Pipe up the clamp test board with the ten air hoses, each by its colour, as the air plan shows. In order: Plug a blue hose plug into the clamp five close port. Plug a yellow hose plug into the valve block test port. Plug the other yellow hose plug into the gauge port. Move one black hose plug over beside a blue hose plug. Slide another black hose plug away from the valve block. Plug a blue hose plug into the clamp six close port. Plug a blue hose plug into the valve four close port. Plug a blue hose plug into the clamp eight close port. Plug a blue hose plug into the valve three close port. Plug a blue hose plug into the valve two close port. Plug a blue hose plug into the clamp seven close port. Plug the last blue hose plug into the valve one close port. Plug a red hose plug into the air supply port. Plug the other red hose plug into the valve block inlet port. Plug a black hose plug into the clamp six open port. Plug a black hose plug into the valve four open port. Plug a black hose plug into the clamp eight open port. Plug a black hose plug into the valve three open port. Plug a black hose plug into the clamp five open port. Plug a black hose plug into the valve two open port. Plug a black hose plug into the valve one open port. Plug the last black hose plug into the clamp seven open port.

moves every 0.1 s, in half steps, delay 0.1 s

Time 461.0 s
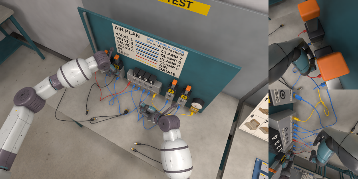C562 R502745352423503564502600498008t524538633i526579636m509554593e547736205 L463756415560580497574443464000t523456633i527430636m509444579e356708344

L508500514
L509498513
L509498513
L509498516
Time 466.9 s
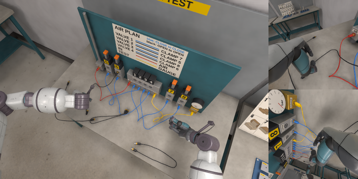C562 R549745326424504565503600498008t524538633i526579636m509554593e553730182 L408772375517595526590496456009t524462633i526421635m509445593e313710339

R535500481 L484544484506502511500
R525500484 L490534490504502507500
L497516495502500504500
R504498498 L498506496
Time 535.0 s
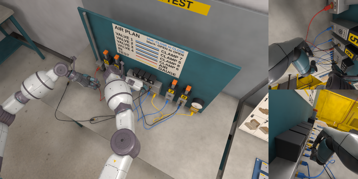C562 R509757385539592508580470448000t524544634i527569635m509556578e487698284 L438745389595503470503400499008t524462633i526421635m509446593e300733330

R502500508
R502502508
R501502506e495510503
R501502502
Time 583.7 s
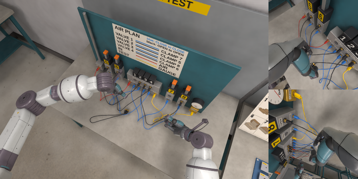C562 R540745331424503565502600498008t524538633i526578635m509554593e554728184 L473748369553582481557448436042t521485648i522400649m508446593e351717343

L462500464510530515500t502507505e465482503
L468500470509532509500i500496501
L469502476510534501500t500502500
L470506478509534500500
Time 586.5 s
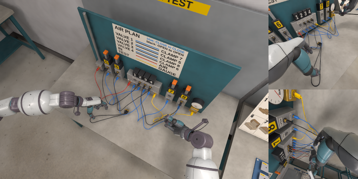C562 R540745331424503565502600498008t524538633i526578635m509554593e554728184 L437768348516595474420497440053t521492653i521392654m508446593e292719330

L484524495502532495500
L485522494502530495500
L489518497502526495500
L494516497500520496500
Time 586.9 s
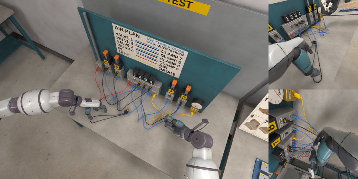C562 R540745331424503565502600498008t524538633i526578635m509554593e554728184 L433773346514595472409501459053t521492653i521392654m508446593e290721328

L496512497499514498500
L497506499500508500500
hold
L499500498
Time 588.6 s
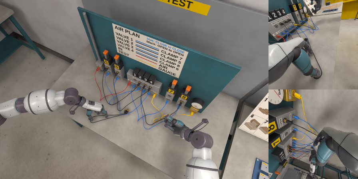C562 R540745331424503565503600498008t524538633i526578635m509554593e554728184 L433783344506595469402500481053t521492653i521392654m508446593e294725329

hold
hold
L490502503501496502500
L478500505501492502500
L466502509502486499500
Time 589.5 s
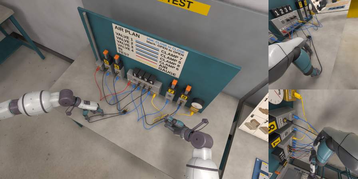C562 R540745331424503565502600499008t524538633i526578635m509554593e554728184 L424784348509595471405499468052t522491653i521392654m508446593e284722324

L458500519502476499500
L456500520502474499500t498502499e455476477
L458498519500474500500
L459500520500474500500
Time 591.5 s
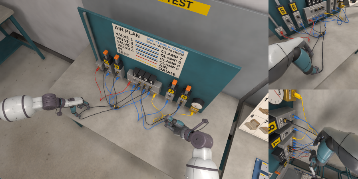C562 R540745331424503565502600499008t524538633i526578635m509554593e554728184 L403784357522595479430500429028t523477653i523411654m509446589e265714311

L465504515500486500500t497520500i499480501
L463506516500486500500t497522499i499481501
L464506517500486500500t498523499i499481500
L465506515500486500500t497520498i499484499
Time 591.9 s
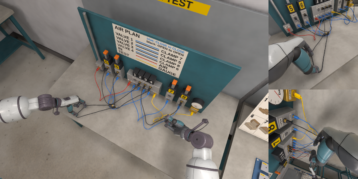C562 R540745331424503565502600499008t524538633i526578635m509554593e554728184 L396784361524595481437500422048t523489653i522395655m509446593e260712308

L470504512500488500500i499493499
L475504509500490500500
L483502507500494500500t499500500i500502500
L490502503501496502500t500497501i500503501
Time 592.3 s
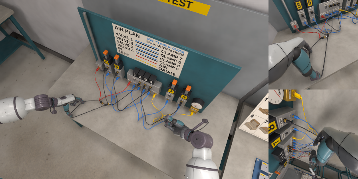C562 R540745331424503565502600499008t524538633i526578635m509554593e554728184 L390784363526595482444500417068t521503652i521384654m509446593e258710305

L496502502t500494501i500505501
Lt500493501i500505501
L500504500500500500500t500492500i500506500
L500504500t500492500i500506500
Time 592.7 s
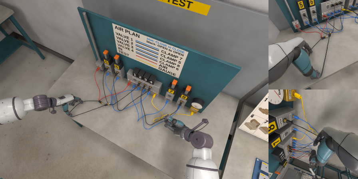C562 R540745331424503565502600499008t524538633i526578635m509554593e554728184 L389784363525595483445500416062t521499653i521388655m509446593e257710305

Lt499492500i499506500
Lt500487501i500511501m500500499
Lt501478500i502520500m500501496
Lt501480499i502519499
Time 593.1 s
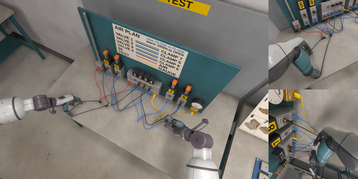C562 R540745331424503565502600499008t524538633i526578635m509554593e554728184 L389784363526595483445500416048t522489653i521396655m509446592e257710305

Lt500487499i501511499m500500496
L499506507t499499500i499499500m500500499
L495508516502498499500t499515502i499483502m500499502
L488510525501496497500t498526501i499472501m500499504
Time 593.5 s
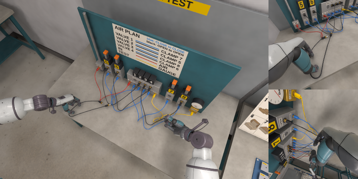C562 R540745331424503565502600499008t524538633i526578635m509554593e554728184 L389784364526595483445500416028t524476653i523410654m509446589e257710305

L481512531499494498500t497527500i499474500m500499504
L473512531500494500500t496524498i499478497
L467508527502494499500t494517497
L461504521502494499500t495511497i499492498
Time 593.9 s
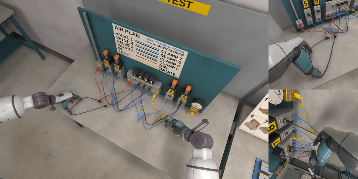C562 R540745331424503565502600498008t524538633i526578635m509554593e554728184 L385785370527595484449500414073t524505653i522379654m509445593e256709304

L460502519t495506498
L461502517502496499500t497502499i500498500
L463502516500494500500t498499500i500500501
L461502517501494502500t499497501i500502501
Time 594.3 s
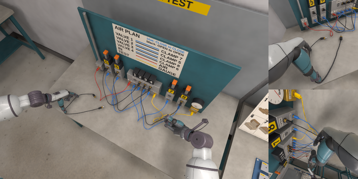C562 R540745331424503565502600499008t524538633i526578635m509554593e554728184 L377785374528595485452501412083t520513651i521374653m509445593e253706300

L462502518501496502500t499496501
L461504521500494500500t501490503i500507502m500500499
L462504518500494500500t501483503i500513503m500500496
L462506518500494500500t501477503i501520503
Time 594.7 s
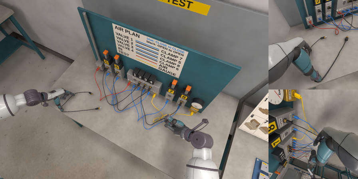C562 R540745331424503565502600499008t524538633i526578635m509554593e554728184 L370785377528595486456500410076t522508653i522377655m509445592e251704297

L462508518500494500500t500474502i501524503m500500496
L464510517500494500500t499479500i500520501m500500496
L467512514500494500500t497515498i498487497m500500504
L473514513t496525496i497478495
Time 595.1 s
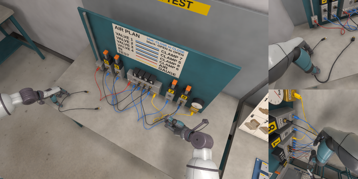C562 R540745331424503565502600499008t524538633i526578635m509554593e554728184 L363784381529595488459501409041t525483655i524399658m509445587e249702295

L478514510499496503500t495529495i497475494
L489510506t494520495i499488497
L495506503t495512497i499494498
Li499497499
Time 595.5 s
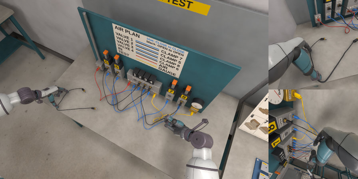C562 R540745331424503565502600499008t524538633i526578635m509554593e554728184 L360785382529595488461501408079t521511652i521376654m509445593e248701294

Lt498505499i499497499
Lt499502499i499498499
Lt501498500i500499500
L501502502t501496501i500501501
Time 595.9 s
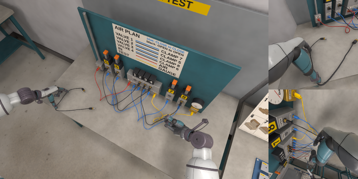C562 R540745331424503565502600499008t524538633i526578635m509554593e554728184 L359785382529595489461501408084t519514651i521375653m509445593e248701294

L502492504t502495502
L505482504t502494502i500502501
L507470505t501493502i500503501
L507462505t501489502i500509502m500500498
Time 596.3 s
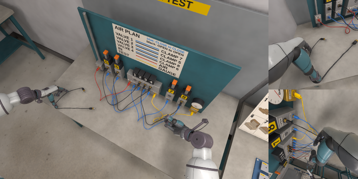C562 R540745331424503565502600498008t524538633i526578635m509554593e554728184 L360783383529595489461501408077t521509653i521376654m509445593e248701294

L507462505t501485502i501515502m500501496
L505468504t500499500i500501500m500500501
L504476503t500505499i500494499
L504484503
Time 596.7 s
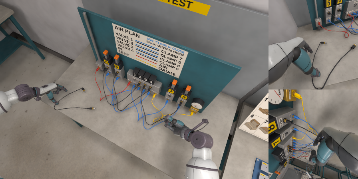C562 R540745331424503565502600499008t524538633i526578635m509554593e554728184 L361775384529595489461501408063t522499654i521385656m509446591e248700294

L503492501i500497499
hold
Lt500501500
hold
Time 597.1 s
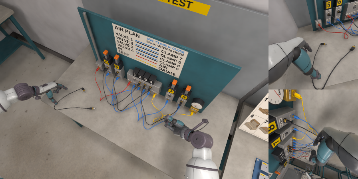C562 R540745331424503565502600498008t524538633i526578635m509554593e554728184 L362774384529595489461501408072t521505653i521379655m509445593e248700294

L502498504500502500500t500498500i500502500
L514494517500506500500t500494500i500506500
L529492532502512499500t500491500i500508500e524514532
L548490547502518499500t500490500i500510500
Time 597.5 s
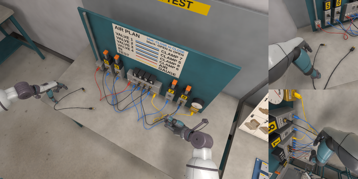C562 R540745331424503565503600498008t524538633i526578635m509554593e554728184 L364773387528595488457501410063t522499654i521385655m509445593e250702297

L562490555502520499500t500490500i500510500
L569498556500520500500t500491498i500511495
L568504554500520500500t500490491i501510489e564536563
L567512552502518499500t501490486i502509485
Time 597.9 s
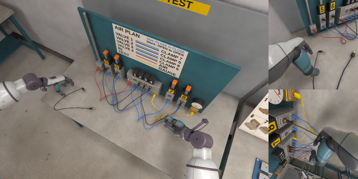C562 R540745331424503565502600498008t524538633i526578635m509554593e554728184 L377772398527595484445501417043t522486651i522400649m509445593e262709310

L564520547502514499500t503490482i503508485
L560530538502510499500t502493488i502509491
L551534531502508499500t501493494i502510497
L539528522500506500500t500492498i501510500
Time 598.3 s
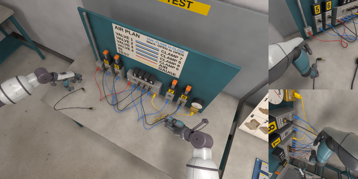C562 R540745331424503565503600498008t524538633i526578635m509554593e554728184 L389777406526595482437502422026t524475634i525412635m509445593e275716319

L526518513501504502500t500491499i501505500
L513508507503502501500i501505500
Lt500494500i500504500
Lt500503500i500503499m500500499
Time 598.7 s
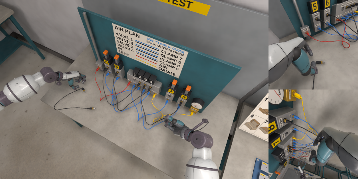C562 R540745331424503565502600498008t524538633i526578635m509554593e554728184 L393780408525595481436502424012t524465633i526420636m509445593e279719322

Lt501495497i502509496m500500497
Lt500501500i500501500m499500500
Lt500497500m500500501
Li500499501
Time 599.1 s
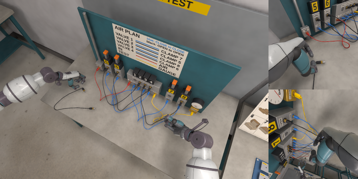C562 R540745331424503565502600498008t524538633i526578635m509554593e554728184 L393780408525595482436502423010t524464633i526423635m508445592e278718321

L503506494t500492497i501508496m500500497
L509516484500502500500t500500501i500499500m500501500e498498501
L513524477500504500500t500500501m500500501
L514526476m500500502
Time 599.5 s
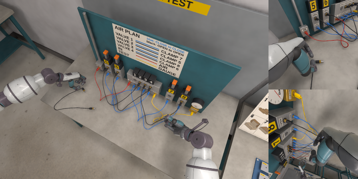C562 R540745331424503565502600498008t524538633i526578635m509554593e554728184 L394783405525595481435502424006t524462633i527424634m509446592e278718321

L511526483499502498500
L506526490
L501522497
L500518500
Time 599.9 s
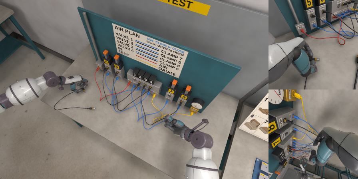C562 R540745331424503565503600498008t524538633i526578635m509554593e554728184 L396788403525595481434502425008t524462633i526422635m509446593e278720321

L498512501
hold
hold
Lt500498500
Lt500495500i500503500
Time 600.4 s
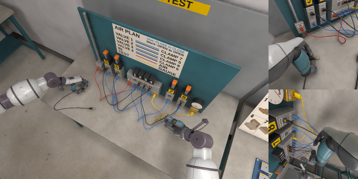C562 R540745331424503565502600498008t524538633i526578635m509554593e554728184 L396789403525595481434502425007t525462633i526422635m509446593e278721321

Lt499494500i500504500
Li500504500
Lt500497500i501504500
Lt500502500i500501500
Lt500500499i500502499m500500498
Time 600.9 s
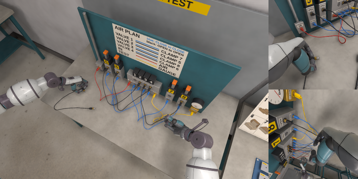C562 R540745331424503565502600498008t524538633i526578635m509554593e554728184 L396789403525595481434502425000t524457633i527426635m509446593e278721321

Lm500501496
Lt501497499i501503499
Lm500500496
Lm500500496
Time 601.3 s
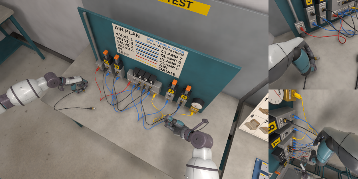C562 R540745331424503565502600498008t524538633i526578635m509554593e554728184 L396789403525595481434502425000t524457633i527427635m509446589e278721321

Lm500500496
Lt500497499m500500496
Lm500500497
L500496500i500503499m500499497
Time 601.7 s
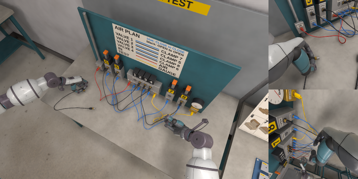C562 R540745331424503565502600498008t524538633i526578635m509554593e554728184 L396789403525595481434502425000t524456633i527427635m509446584e278721321

L499488498
L499482498
L500480500
L500480500t500498500i500501500m500500501
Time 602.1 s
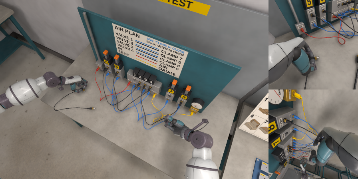C562 R540745331424503565502600499008t524538633i526578635m509554593e554728184 L396786403525595481434502425000t524456633i527428635m509445582e278720321

L498478501m500500502
L498480501m500500503
L498480501t500498499i500502499
L500486500
